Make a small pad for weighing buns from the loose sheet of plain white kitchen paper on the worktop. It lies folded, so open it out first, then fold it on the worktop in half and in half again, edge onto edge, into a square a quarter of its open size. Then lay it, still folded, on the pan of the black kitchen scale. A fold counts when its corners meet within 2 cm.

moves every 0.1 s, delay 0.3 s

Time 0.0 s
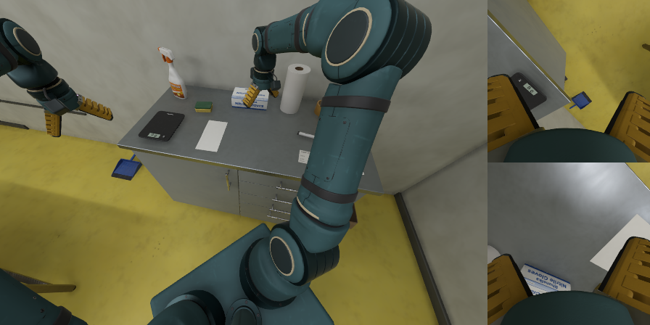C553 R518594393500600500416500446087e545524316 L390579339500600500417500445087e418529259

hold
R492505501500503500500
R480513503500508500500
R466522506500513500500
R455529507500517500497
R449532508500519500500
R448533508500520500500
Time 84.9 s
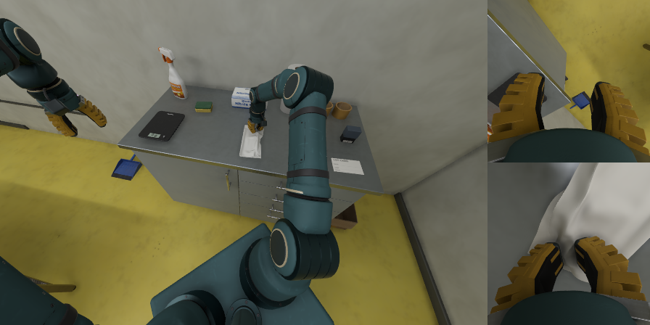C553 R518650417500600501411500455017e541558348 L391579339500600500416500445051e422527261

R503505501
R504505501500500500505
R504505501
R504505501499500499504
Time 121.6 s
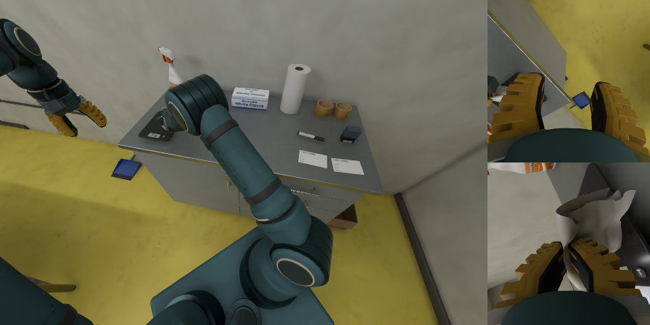C553 R411623412449540576521592466001e479551322 L390579339500600500416500445051e422527260

R471502527501489501500
R477503522500491501500
R486501512500494501500
hold
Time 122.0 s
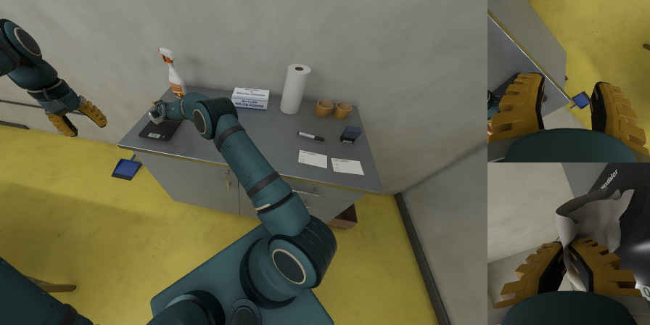C553 R395624425436538567527593473001e483570337 L390579339500600500416500445051e422527260

hold
hold
R499501500
hold
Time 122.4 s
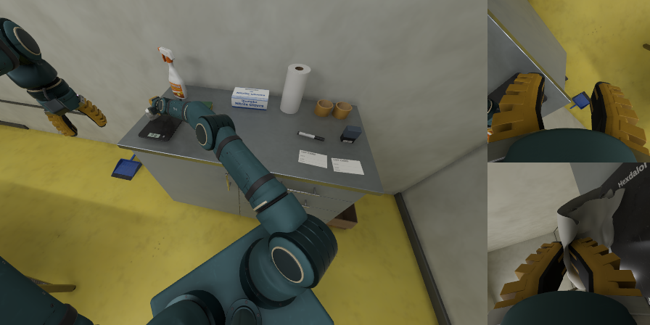C553 R390624429431538562528593475001e481585340 L391579339500600500416500445051e422527261

hold
hold
hold
hold
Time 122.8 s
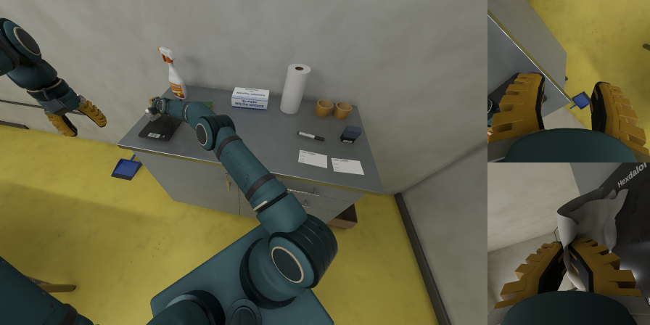C553 R390624429431537562528593475001e481586340 L390579339500600500416500445051e422527261

hold
hold
hold
hold
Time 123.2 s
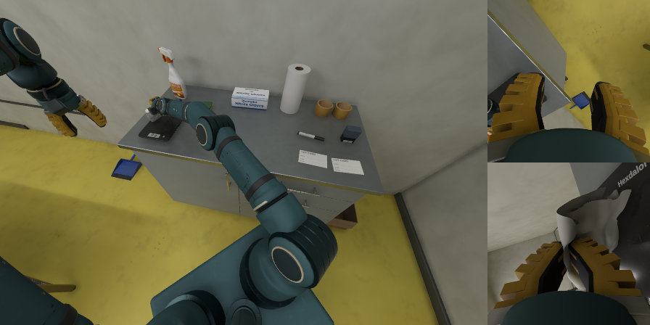C553 R390624429431537562528593475001e481586340 L390579339500600500416500445051e422527261

hold
hold
hold
hold
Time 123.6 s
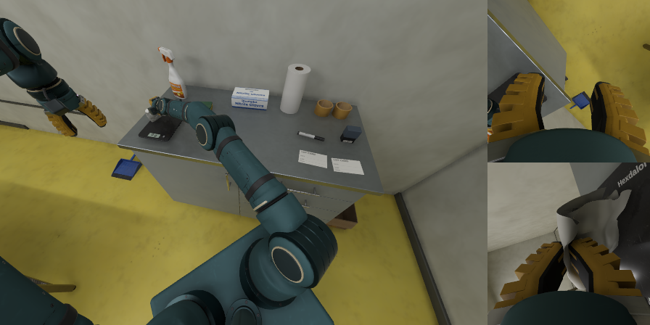C553 R390624429431538562528593475001e481586340 L390579339500600500416500445051e422527261

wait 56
R502503498
R505506496499500499500
R509509493499500498500
R511511490499500498500
R512512488498500498500
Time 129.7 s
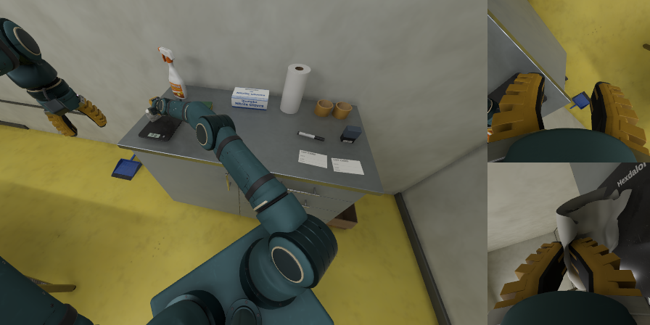C553 R391625429431538562528593475001e481585340 L391579339500600500416500445051e422527261

R513513488497500497500e514487506
R512514489496500495500
R511517490494500493500
R508518491492500491500
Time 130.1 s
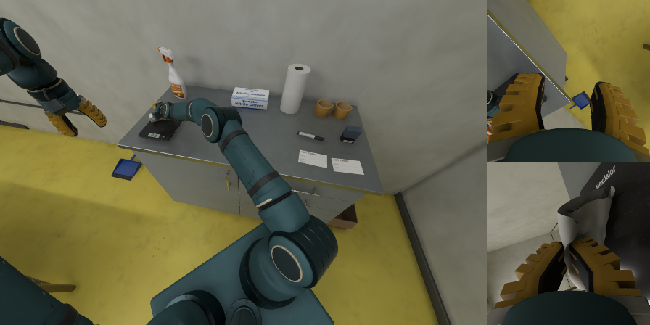C553 R395629425432541561530591473001e486579342 L390579339500600500416500445051e422527261

R507518493490500490500
R505515497489500489500
R504512499488500487500e464513476
R501507499490500489500
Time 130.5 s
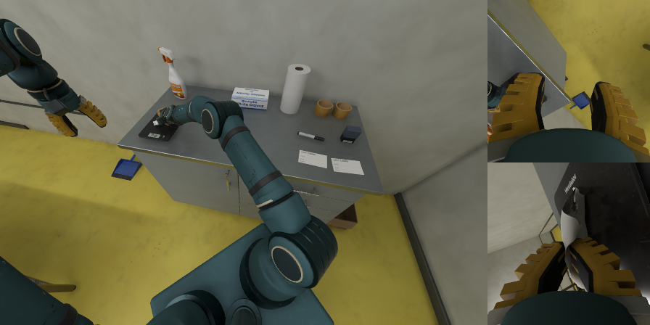C553 R399636421437552557539586466001e485574340 L390579339500600500416500445051e422527261

R499504498493500492500
R502503500497501495500
hold
R500500500
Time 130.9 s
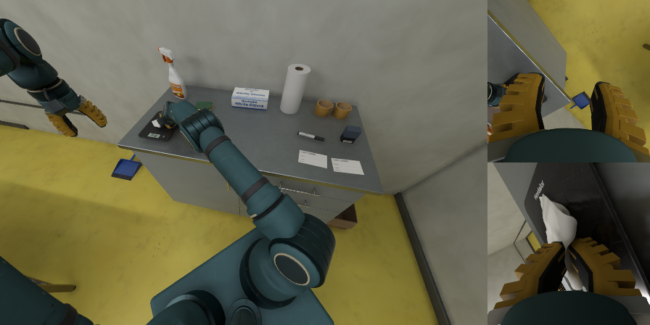C553 R401641420446569548551572453001e473578332 L391579339500600500416500445051e422527261

R500500500500500500500
hold
hold
hold
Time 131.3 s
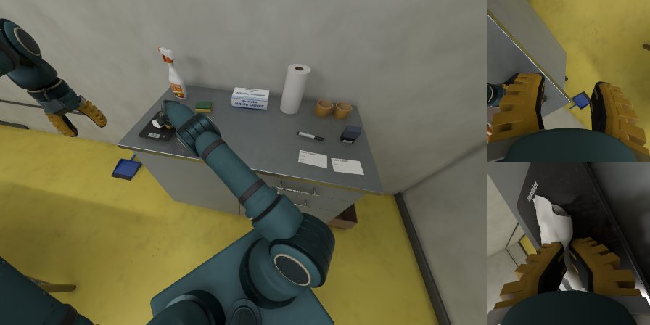C553 R401642420450573546554568451001e472580331 L390579339500600500416500445051e422527261

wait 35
R500500500500500500512
R500498500
R500497500500500500531
R500495499
R502493498500500500540
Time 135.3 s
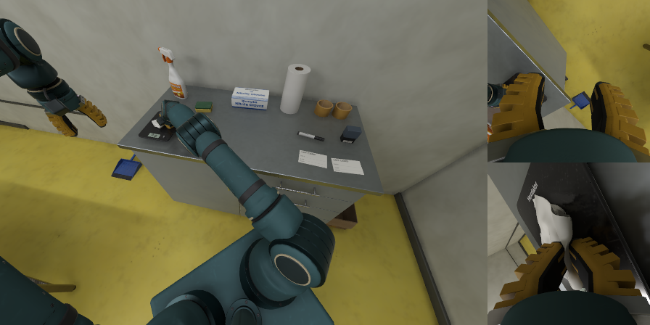C553 R401642420449573546554568451001e472580331 L390579339500600500416500445051e422527261

R505491495499500500520
R508490493499500500510
R510484492
R513481488500500499507
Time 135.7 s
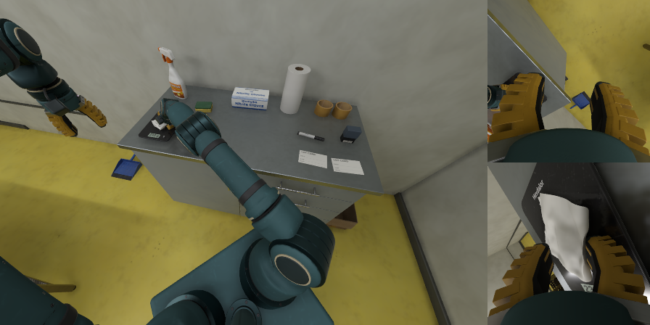C553 R401639419449573546554569451046e472578331 L391579339500600500416500445051e422527261

R515478486499500498500
R517477486498500497508
R518476487496500496500
R518475487496500496505
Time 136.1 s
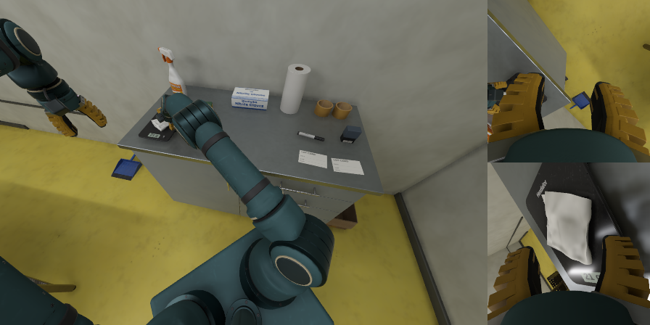C553 R405634416449573546554568451067e474567328 L390579339500600500416500445051e422527261

R515479490496500496500
R511485492497500496500
R506493496
hold
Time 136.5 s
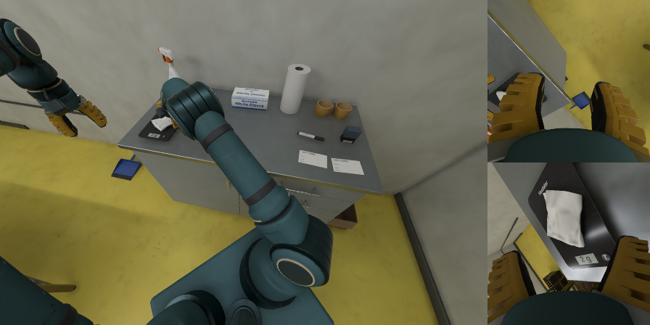C553 R413624410453577543557564448081e477554322 L390579339500600500416500445051e422527261

hold
hold
R506501506
R513502512
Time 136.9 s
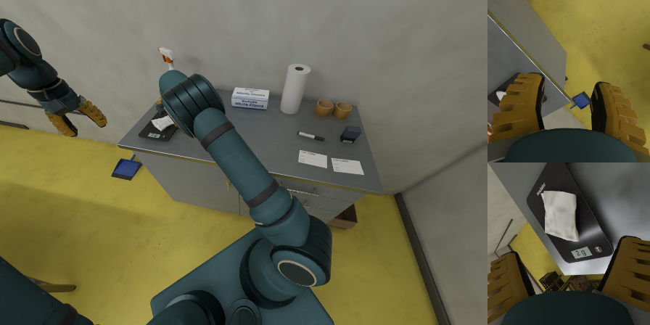C553 R416620408456580541559560446081e478551320 L391579339500600500416500445051e422527261

R521503518
R525504521
R527505522e519504519
R527505523e519505519
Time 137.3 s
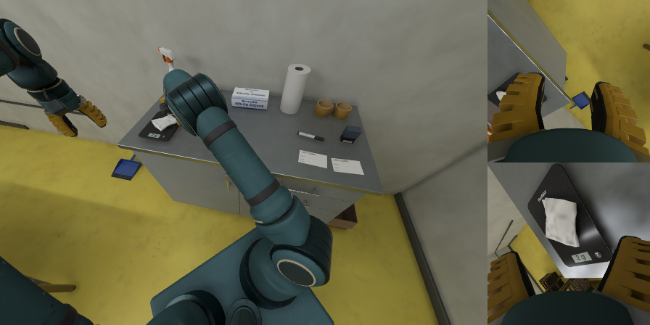C553 R419620411456580541559560446081e479551322 L390579339500600500416500445051e422527261

R527504523
R525503522
R520503518
R515503513
